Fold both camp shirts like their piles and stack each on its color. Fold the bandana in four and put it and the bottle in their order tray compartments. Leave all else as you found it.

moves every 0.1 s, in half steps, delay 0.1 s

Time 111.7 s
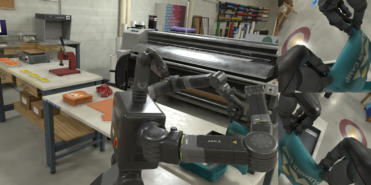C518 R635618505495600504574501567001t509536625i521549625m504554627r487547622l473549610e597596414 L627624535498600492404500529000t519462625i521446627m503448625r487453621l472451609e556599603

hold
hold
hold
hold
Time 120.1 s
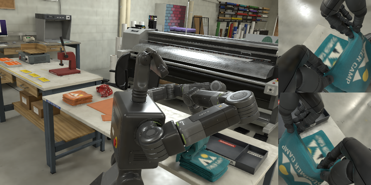C518 R585642527479594527594527479000t507536624i521548625m504555627r487547622l473549610e595575445 L604645550471594518473474593000t520461624i521445627m503448625r487453621l472451609e554613606

R525530473507500506500 L525530473509500506500
R525532473507500508500 L523532472509502506500
R525530473508500508500 L522530474508500508500
R525532473508500508500 L522528474507500508500
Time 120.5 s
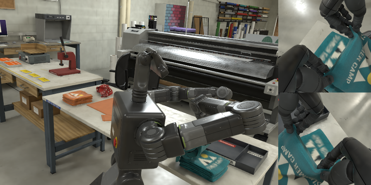C518 R590649522475592531593532481000t507536624i521548625m504555627r487547622l473549610e598582437 L608651546466591523475468591000t520461624i521445627m503448625r487453621l472451609e560615599

R525532473508502508500 L524528475507500508500
R525530473507500508500 L525528473507500506500
R523530472507500508500e502526455 L525528473509500506500
R525528473507500508500 L525528473509500506500
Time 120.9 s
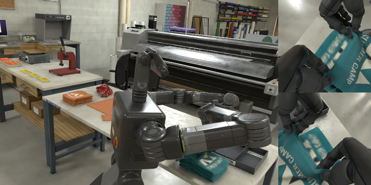C518 R595655518470588536591538482000t507536624i521548625m504555627r487547622l473549610e599588428 L613656541461588527476462590000t520461624i521445627m503448625r487453621l472451609e566616591

R526528473508500508500 L524528475508500508500
R526526473509500506500 L522526476507500508500
R522526474507500506500 L521522478507502506500
R516520481505500505500 L516516481505502503500
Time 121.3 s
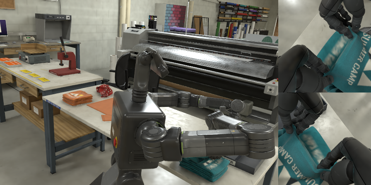C518 R600661513465585540589543485000t507536624i521548625m504555627r487547622l473549610e598593420 L618662537457584531479457588000t520461624i521445627m503449625r487453621l472451609e571617581

R511514488 L511510488503500503500
R506506493 L505506495
hold
hold
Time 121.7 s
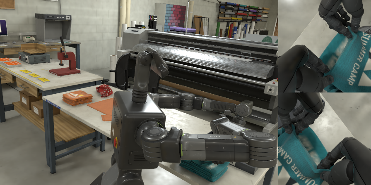C518 R602663510464583542588546485000t507536624i521548625m504555627r487547622l473549610e598595417 L620664534455583533480454587000t520461624i521445627m503449625r487453621l472451609e572617577

R496498501
hold
hold
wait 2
R495492503502500502500 L495492503502500500500
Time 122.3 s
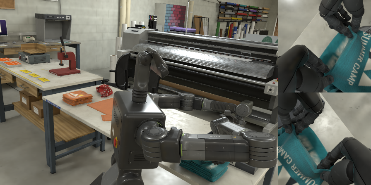C518 R602663510464583542588546485000t507536624i521548625m504555627r487547622l473549610e598595417 L620664535455583533480454587000t520461624i521445627m503449625r487453621l472451609e572617577

R493484505503500503500 L493486505503500503500
R490474508503500503500 L488478510503500505500
R485466511505500503500 L483474511503500505500e500482508
R485462513505500505500 L480468514505500505500
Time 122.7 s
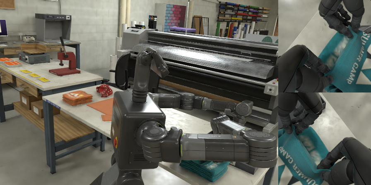C518 R601660512462582544587548486000t507536624i521548625m504555627r487547622l473549610e598594417 L619661536453581535481452586000t520461624i521445627m503449625r487453621l472451609e572615578

R484458515507500508500e495482503 L480464516507500506500
R484458515505500507500 L480462516507500506500
R482458516507500506500 L480462514505500505500
R482458516507500506500 L480462514505500507500
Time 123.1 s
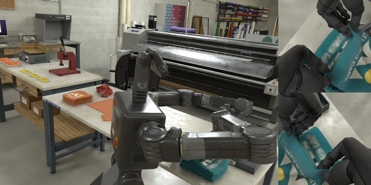C518 R598652515459578547585552488000t507536624i521548625m504555627r487547622l473549610e597591417 L615654539450578538482448584000t520461624i521445627m503449625r487453621l472451609e571611580

R482458515507500506500 L480464514507500508500
R482458515505500507500 L480464514507500506500e499472506
R480458514505500507500 L482462515507500506500e496460507
R480458514507500506500 L482462516505500507500e494456507
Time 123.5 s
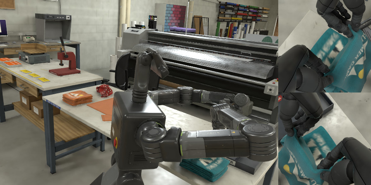C518 R595644518456574550582556490000t507536624i521548625m504555627r487547622l473549610e597589418 L612648542447574541485444582000t520461624i521445627m503449625r487453621l472451609e571606582

R480460514507500506500 L480462516505500507500e495458505
R482458515507498506500 L480460516507500506500e493456505
R482460516505498507500 L480462516507500506500e493456505
R482460516505500507500 L482462516507500506500e493460503
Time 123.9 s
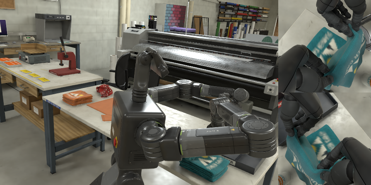C518 R591637521452571552580559493000t507536624i521548625m504555627r487547622l473549610e596586419 L608640545444570544487440579000t520461624i521445627m503449625r487453621l472451609e569598583

R482458518507500506500 L484464519505500507500e491458502
R482456518507500506500 L482460516505500505500e490454498
R480458516507500506500 L482460516505500505500e490458500
R480460516505500507500 L480462516507500506500e492468500
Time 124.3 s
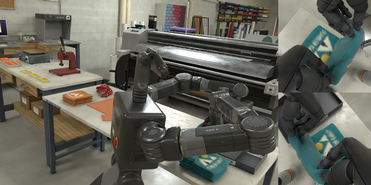C518 R588629524450567555578563495000t507536624i521548625m504555627r487547622l473549610e596584421 L605633548442567546490437577000t520461624i521445627m503449625r487453621l472451609e567590584

R480460516507500506500 L482462516507500508500e490468498
R480460516507500506500 L482464516507500508500e491466496
R479462514507500506500 L482464516505500505500e493470496
R480460514505500505500 L482464515505500505500e491468496
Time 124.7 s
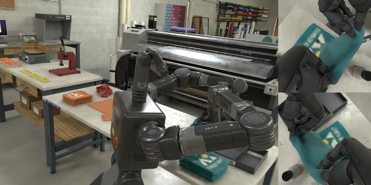C518 R584621528447562558575566497000t507536624i521548625m504555627r487547622l473549610e596582422 L602626552439562549492434575000t520461624i521445627m503449625r487453621l472451609e565583584

R483464513505500505500 L483466513505500505500e491468494
R485470511505500505500 L486472507505500505500e493474492
R490480508 L491480504
R493488505 L496490501
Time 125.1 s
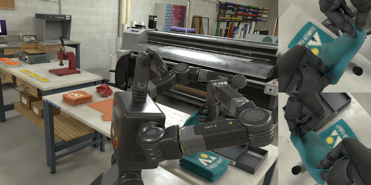C518 R582616530446559560573568499000t507536624i521548625m504555627r487547622l473549610e595580424 L599621553437559550494432573000t520461624i521446627m503449625r487453621l472451609e563578583

hold
hold
hold
hold
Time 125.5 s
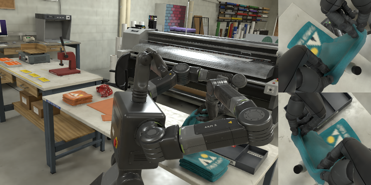C518 R582615530445559560573568499000t507536624i521548625m504555627r487547622l473549610e595579424 L599621554437559550494432573000t520461624i521446627m503449625r487453621l472451609e563578583

hold
R498498498
hold
hold
hold
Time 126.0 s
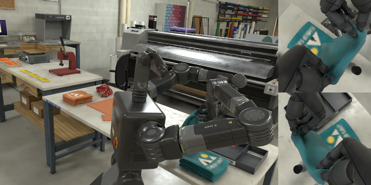C518 R582615530446559560573568499000t507536624i521548625m504555627r487547622l473549610e595580424 L599621554437559550494432573000t520461624i521446627m503449625r487453621l472451609e563578583

hold
hold
hold
hold
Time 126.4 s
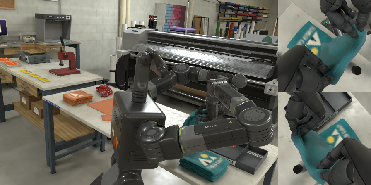C518 R582615530446559560573568499000t507536624i521548625m504555627r487547622l473549610e595580424 L599621554437559550494432573000t520461624i521446627m503449625r487453621l472451609e563578583

hold
hold
hold
hold
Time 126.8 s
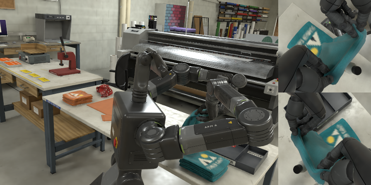C518 R582615530446559560573568499000t507536624i521548625m504555627r487547622l473549610e595580424 L599621554437559550494432573000t520461624i521446627m503449625r487453621l472451609e563578583

hold
hold
R496498499 L496498501
R491502502 L491502504
R484506507 L486506507
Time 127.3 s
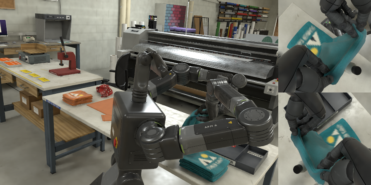C518 R581615530446559560573568499000t507536624i521548625m504555627r487547622l473549610e595580424 L599621554437559550494432573000t520461624i521446627m503449625r487453621l472451609e563578584

R479510512500498500500 L482514515
R476514515 L480518518
R483516513 L485522513
R491518504 L493522505
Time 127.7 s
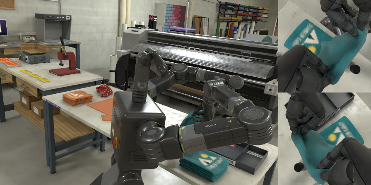C518 R578618533445559559573568500000t507536624i521548625m504554627r487547622l473549610e596580427 L596624557437559550494432573000t520461624i521445627m503449625r487453621l472451609e561579588

R504518491 L506522493
R513520480 L514520483502500500500
R522520474 L522520474
R525520469 L527518471
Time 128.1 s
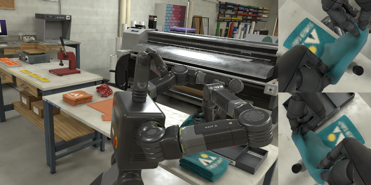C518 R580623531445559559573568500000t507536624i521548625m504554627r487547622l473549610e596583424 L598629554436558551495431572000t520461624i521445627m503449625r487453621l472451609e563582586

R527518469 L527518471
R525518471 L525518473e521512462
R524520475e497512475 L522518476e516510465
R524520477498500500500e497510477 L521520478
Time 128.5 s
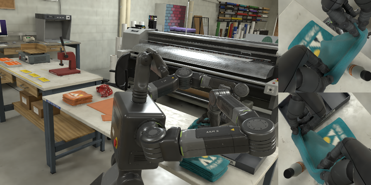C518 R586627525445559559573569500000t507536624i521548625m504554627r487547622l473549610e596587418 L603633549436558551495431572000t520461624i521445627m503449625r487453621l472451609e568585579

R521518478 L521518480498500498500
R521520478 L521522480
R521520478 L521520480
R521518478498500498500 L521518480
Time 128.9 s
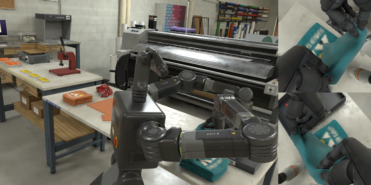C518 R590631521445559559573568499000t507536624i521548625m504554627r487547622l473549610e596589414 L608637545437559550494432573000t520461624i521445627m503449625r487453621l472451609e571588573

R519520478 L518516482498502498500
R517518479 L514514483
R514514483 L511510488
R508508490 L506508491
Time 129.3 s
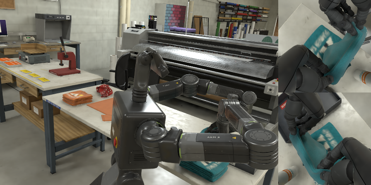C518 R594635517446560558574568499000t507536624i521548625m504554627r487547622l473549610e595592411 L612640541438560550494432573000t520461624i521445627m503449625r487453621l472451609e573591568

R503504495 L503504497
hold
hold
hold
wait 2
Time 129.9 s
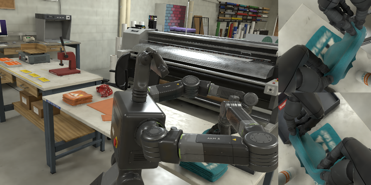C518 R595635516446560558574568499000t507536624i521548625m504554627r487547622l473549610e595593410 L612641541438560550494432573000t520461624i521445627m503449625r487453621l472451609e574591567

R500502500498500500500 L500502502
R502508498 L502508500498500498500
R507516497498500498500 L505516497
R508522493497500497500 L507520495497500497500
R510526492497500495500 L510524494497500497500
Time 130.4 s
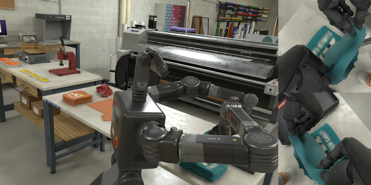C518 R596638516446562558574567498000t507536624i521548625m504554627r487547622l473549610e595594410 L613643540438561550493433574000t520461624i521445627m503449625r487453621l472451609e574593566

R512528490497500495500 L510524494497498497500
R512530490497500495500 L510526492497500497500
R512530490497500497500 L510526492497500495500
R510530490497500497500 L510526492495500495500
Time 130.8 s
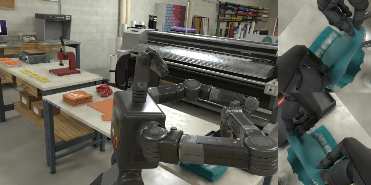C518 R599644514448564556576565496000t507536624i521548625m504555627r487547622l473549610e595596409 L616649539439563548492435576000t520461624i521445627m503449625r487453621l472451609e575597564

R510528490497500495500 L510524492
R510528490495500495500 L510524492497500497500
R510528490495500495500e500500500 L510526490497500495500
R510528490495500495500e500500500 L510524490495500495500
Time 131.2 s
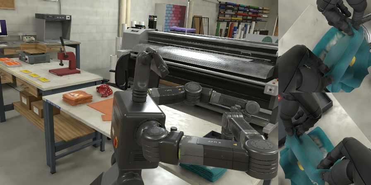C518 R602650511450567554578563495000t507536624i521548625m504555627r487547622l473549610e595598409 L619654537441566546490437577000t520461624i521445627m503449625r487453621l472451609e576600562

R510526490495500495500 L508526490495500495500
R509528488495500495500 L508524490495500495500
R509530486495500495500 L508524490493500492500
R509528486495500495500 L510524490493502492500
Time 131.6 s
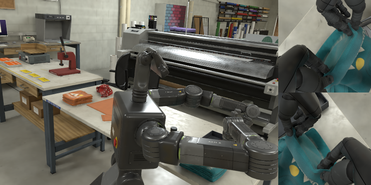C518 R604656509452570552580560493000t507536624i521548625m504555627r487547622l473549610e595599408 L621659534443570544487440579000t520461624i521445627m503449625r487453621l472451609e577603560

R511526486493500494500 L510526490493500492500e506526491
R513526488493500494500 L511526488495500495500e503532486
R513528488493500492500 L510524490495500495500e503532488
R511528488495500495500 L510522490495500495500e503528486
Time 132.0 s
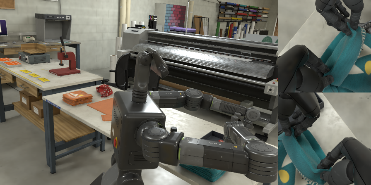C518 R607662506455574549582556491000t507536624i521548625m504555627r487547622l473549610e595601408 L624665532446573541486444581000t520461624i521445627m503449625r487453621l472451609e577608558

R509522488495500495500 L510518490495500493500e501520488
R506518491497500495500 L506516491
R505512495497500495500 L503510495497500495500
L500506498
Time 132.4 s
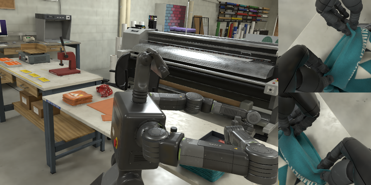C518 R609666504457577548584554490000t507536624i521548625m504555627r487547622l473549610e595603407 L626668530448576539483446582000t520461624i521445627m503449625r487453621l472451609e577611556

hold
hold
R498498502
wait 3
R497498503 L497496503
hold
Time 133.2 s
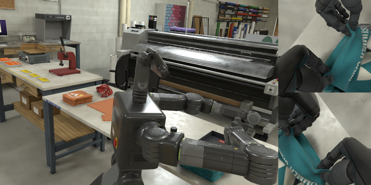C518 R610667504457577547584553489000t507536624i521548625m504555627r487547622l473549610e595603408 L626669529449576539483447583000t520461624i521445627m503448625r487453621l472451609e577611557

hold
hold
hold
R492490507498500498500 L492490507498502500500
R485480511497500497500 L490482510497502497500
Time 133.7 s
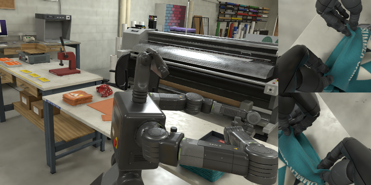C518 R609666504457577547584553489000t507536624i521548625m504555627r487547622l473549610e596602408 L626668530449577539483447583000t520461624i521445627m503448625r487453621l472451609e577611557

R477466521495500495500 L482466516495500495500
R473456529493500492500 L477458521493500492500
R470448534492500492500 L472448526492500492500
R468444532492500492500 L472444525492500492500
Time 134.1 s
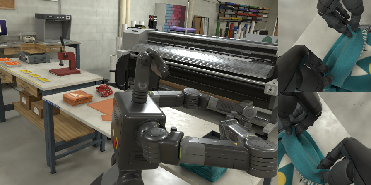C518 R605659509461581544586549487000t507536624i521548625m504555627r487547622l473549610e597597413 L623661533452580536482451585000t520461624i521445627m503448625r487453621l472451609e575607571

R469442528492500492500e503450544 L474440523492500492500
R470440524492500490500e499446541 L477440521492500492500
R474438523492500490500 L479442522490500492500e476470552
R477440521490500492500 L479444522490500492500
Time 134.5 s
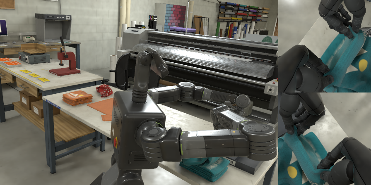C518 R600648514466585540589543484000t507536624i521548625m504555627r487547622l473549610e597588421 L619651537457585531479457588000t520461624i521445627m503448625r487453621l472451609e570601582

R482438518490498492500 L481438520490498490500t499472487
R486438517490496490500 L483436521490496490500
R492432517490492488500 L487432524490492488500
R498426520489490485500 L490428526488490487500
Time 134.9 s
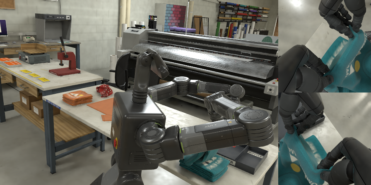C518 R598637517471590533592535484000t507536624i521548625m504555627r487547622l473549610e595579427 L616639541463590525474465590000t520461624i521445627m503448625r487453621l472451609e565596591

R501422523489488485500e482448535 L497424530489488485500e469470536
R505422526489486485500e481450539 L502424535489488485500e470470532
R510430529489486485500e483456539 L504430538489486485500e471474530
R516442530489486485500 L504442538488486487500
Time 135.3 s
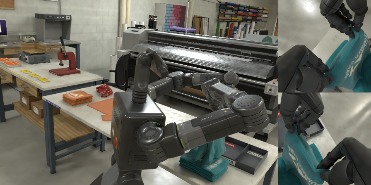C518 R599622522478595524596525489000t507536624i521548625m504555627r487547622l473549610e592570434 L616625547471594515463474589000t520461624i521445627m503448625r487453621l472451609e559591598

R520460531489486485500 L508462537488486487500
R522474529490484488500 L513476536490484488500
R526486528492482488500 L515488536494482489500
R531492527496480489500 L517492534496480491500
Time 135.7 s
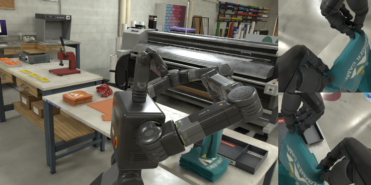C518 R604617528484598515599516498000t507536624i521548625m504555627r487547622l473549610e591567441 L619620554477597506452483586000t520461624i521445627m503448625r487453621l472451609e554591604

R535494528498478491500 L518494537496478491500
R538494531498478491500 L520494539496478491500
R544494534496478491500 L523494542496478491500
R548496535496478489500m501487494 L525494544496478491500
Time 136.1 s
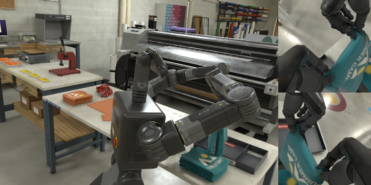C518 R612616534488599511599511512000t507536624i521548625m504555627r487547622l473549610e592569446 L623619562482598500440489579000t520461624i521445627m503448625r487453621l472451609e550592607

R550498534498478491500 L527496545498478491500
R549498529498480491500 L526498541498480491500e488496510
R540498521499484494500e502510521 L524498530497484493500e492498507
R530498515499488494500 L516498520499488494500
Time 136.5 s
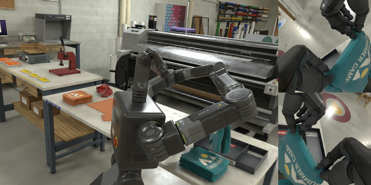C518 R621616541491599507597507525000t508536624i521548625m505555627r487547622l473549610e593572451 L629620570488599496429494570000t519461624i521445627m503448625r487453621l472451609e548592609

R515496505 L508496508
hold
hold
L498496498
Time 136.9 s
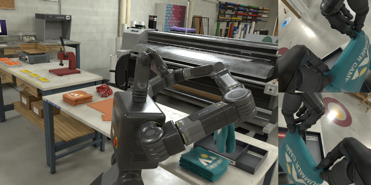C518 R623616542493600507596505528000t508536624i521548625m505555627r487547622l473549610e593572452 L630620571489599496427495568000t519461624i521445627m503448625r487453621l472451609e548592610

hold
hold
hold
R499496496 L499496494
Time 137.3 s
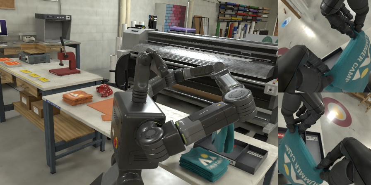C518 R623616542493600507596505528000t508536624i521548625m505555627r487547622l473549610e593572452 L630619571489599496427495569000t519461624i521445627m503448625r487453621l472451609e548592610

R499496494
hold
hold
hold
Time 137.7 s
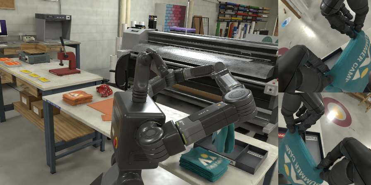C518 R624616541493600507596505528000t508536624i521548625m505555627r487547622l473549610e593572452 L630619571489599496427495569000t519461624i521445627m503448625r487453621l472451609e548592609

hold
hold
hold
hold
